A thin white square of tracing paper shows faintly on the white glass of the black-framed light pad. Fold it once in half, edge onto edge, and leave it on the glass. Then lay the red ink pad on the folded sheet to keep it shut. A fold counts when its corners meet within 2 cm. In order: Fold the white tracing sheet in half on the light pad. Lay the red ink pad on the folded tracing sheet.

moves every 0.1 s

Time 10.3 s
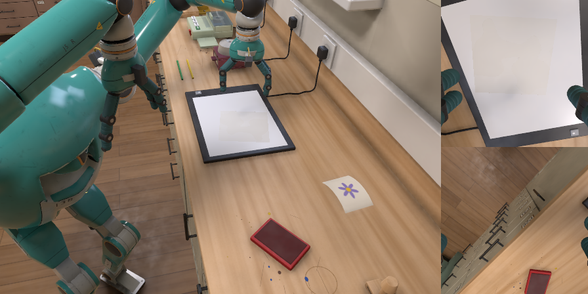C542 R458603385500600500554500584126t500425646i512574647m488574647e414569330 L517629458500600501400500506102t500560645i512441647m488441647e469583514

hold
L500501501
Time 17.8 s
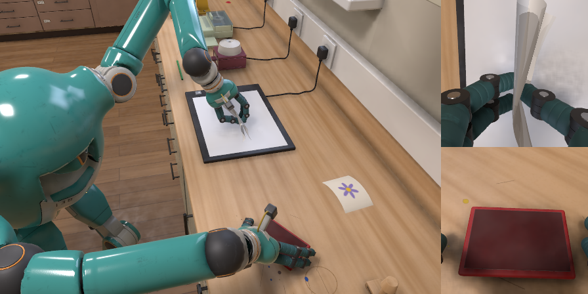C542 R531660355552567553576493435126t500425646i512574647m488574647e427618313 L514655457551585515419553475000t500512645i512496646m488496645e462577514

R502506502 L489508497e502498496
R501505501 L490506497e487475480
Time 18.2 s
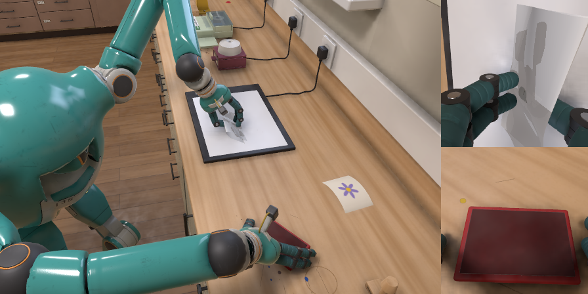C542 R532661356552567554576493435126t500425645i512574647m488574647e428619314 L510657456551585516419553475000t500513645i512496646m488495646e458568506

R500505500 L499503499495500515500e503510512
R501505501 L503503502494500518500e514527526
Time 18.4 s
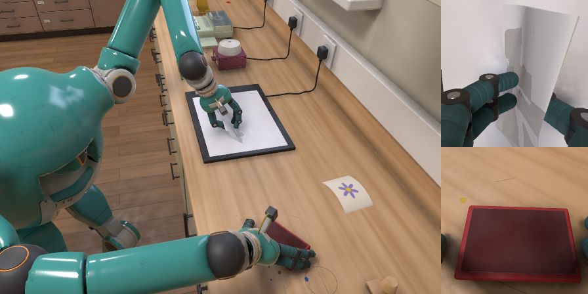C542 R531662356552566554576494435126t500424645i512574647m488574647e428619314 L509658456542590513414544473001t500513645i512496647m488495646e458569507

L503503502494501518500e517530524
L502503500495501519500
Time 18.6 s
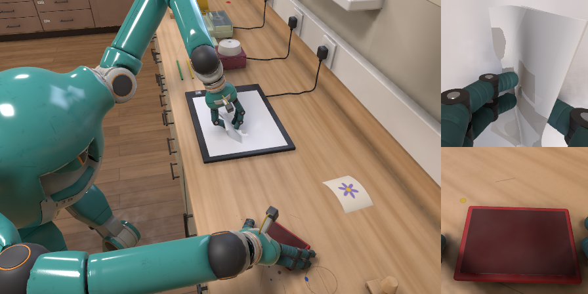C542 R532662356551566554576494435126t500424645i512574647m488574647e428620314 L509659456530595509409531472000t500513645i512495647m488495647e461575513

R500505500 L502503501495500519500
L502504501495500518500
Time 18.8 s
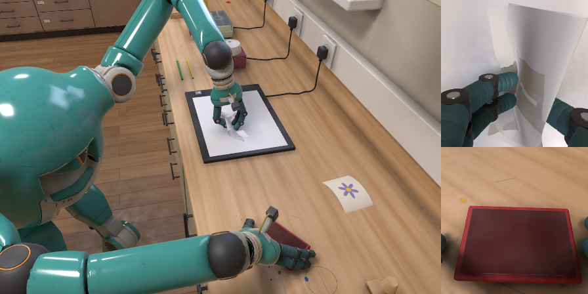C542 R532662356551566554576494435126t500424645i512574647m488574647e428620314 L509659456516599505406517471001t500513645i512495647m488495647e464580515

L502504501495500516500
L502503501495500515500
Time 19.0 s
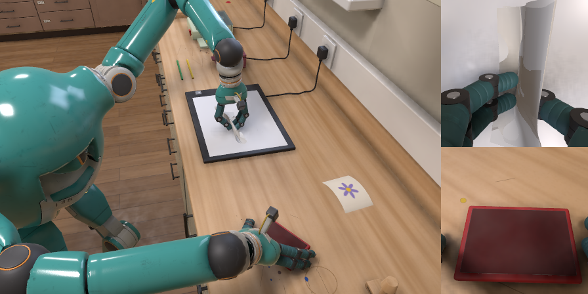C542 R532662356551566554576494435126t500424645i512574647m488574647e428620314 L509659456504600501404504471000t500512645i512495647m488495647e467584516

Rt500501501 L501503502496500513500
L501503501498500508500
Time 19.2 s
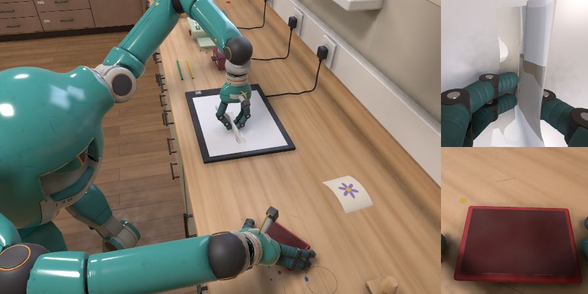C542 R532662356551566554576494435126t500424645i512574647m488574647e428620314 L509659456494600497405494471000t500513645i512496646m488495646e470587517

hold
hold
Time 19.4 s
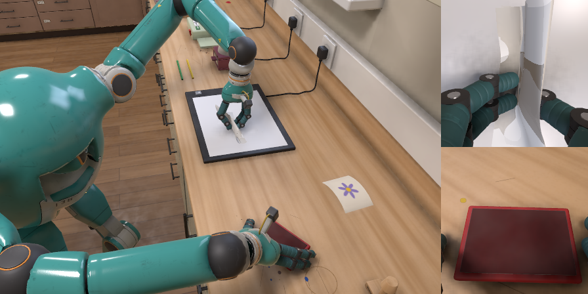C542 R532662356551566554576494435126t500425646i512574647m488574647e428620314 L509660456492600497405491471000t500513645i512496646m488496646e471588517

Rt500501500
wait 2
R500502500t500504500i500498500m500498500 L492502498
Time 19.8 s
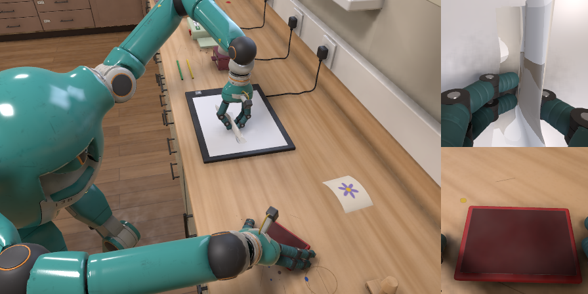C542 R532662356551566554576494435126t500425645i512574647m488574647e428620314 L509660456492600497405491471000t500513645i512496646m488496646e471588517

R500500500t500511500i500489500m500489500 L484501496t500506501i500493502m500493502
Rt500512500i500488500m500488500 L482501495t500520502i500478503m500478503
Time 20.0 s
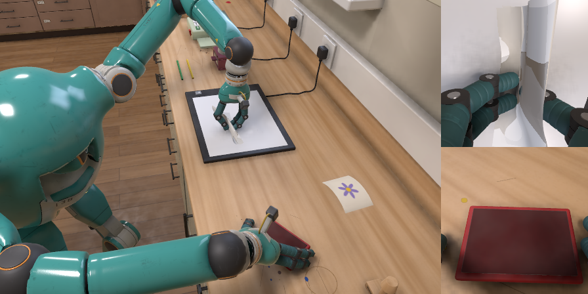C542 R531662356551567554576494435126t500427645i512570647m488571647e428619314 L506659455492600497405491471002t500514646i512495646m488495646e469586517

Rt500512501i500489500m500489500 L484500496t500527501i500464501m500464501
Rt500510500i500490499m500502499 L489501497t500527499i500469500m500469500
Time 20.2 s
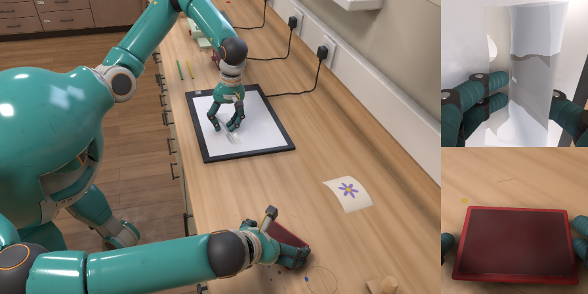C542 R531661356551567554576494435111t500434645i512562647m488563647e428619314 L503659454492600497405492471030t500529647i512481648m488481648e468585517

R501501499t500509500i500489499m500505500 L495502499500500502500t500518498i500471498m500470498
Rt500508500i500490500m500505500 L499501501499500506500i500474496m500474496
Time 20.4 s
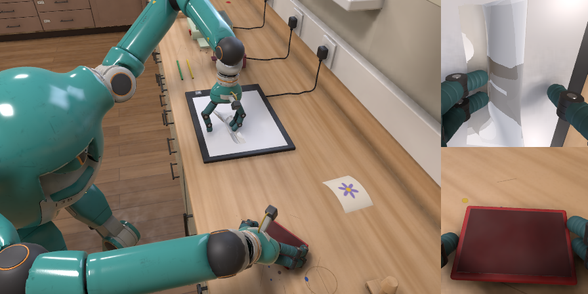C542 R531661356551567554576494435105t500439645i512555647m488565646e428619314 L501659453491600497405491471062t500543646i512464647m488464647e467584517

Rt500500502i500499501m500492501 L502499502497500511500i500478496m500478496
Rt500508502i500494501m500483501 L504498502495500516500t500501500i500484497m500484497
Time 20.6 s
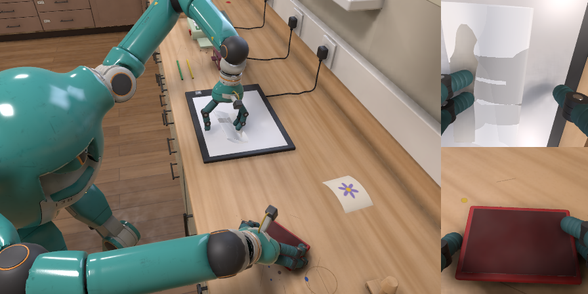C542 R531661356552567554576493435101t500441645i512551647m488566647e428619314 L501658453484599495406483471079t500546645i512450645m488450645e469587517

Rt500517502i500488500m500477501 L504497502495500518500m500491499
Rt500521501i500486500 L505497503495500519500i500496500m500496501
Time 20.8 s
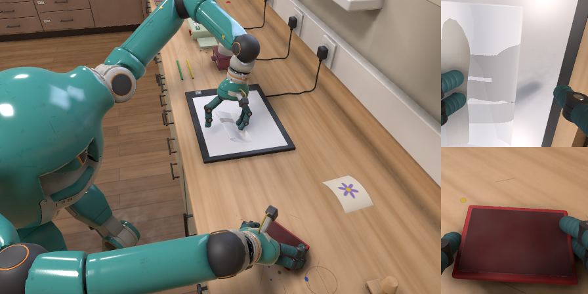C542 R531661356552567554576493435097t500440646i512548647m488562646e428619314 L502656453472596491409471472085t500547645i512445644m488445643e473592518

Rt500523500i500488499m500478501 L505498503495500519500i500499501m500499502
Rt500524499i500491499m500475501 L506499504495500520500i500502502m500501502
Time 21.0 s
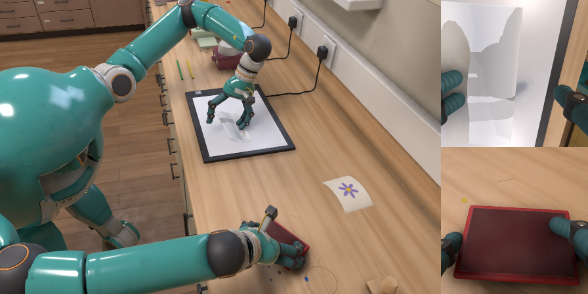C542 R531661356552567554576493435092t500442646i512540647m488563646e428619314 L503654453461591487413459474085t500546645i512444644m488445644e478601518

Rm500473501 L505501504495500520500i500504502m500503502
Ri500497500m500471501 L504503503495501520500i500505502m500504502
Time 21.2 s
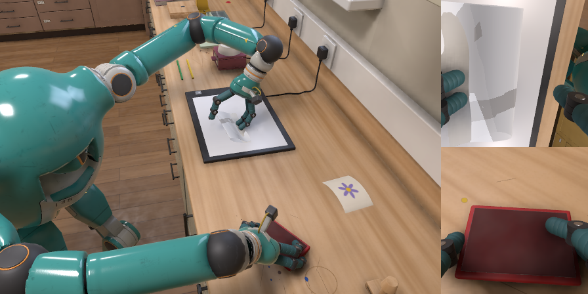C542 R531661356552567554576493435090t500444646i512537646m488564646e428619314 L504653454449584483419447476082t500546645i512447645m488448645e483613518

L503503502496501518500i500505502m500504502
Rt500519500i500501500m500473501 L504503502497500515500i500503501m500502502e511518490
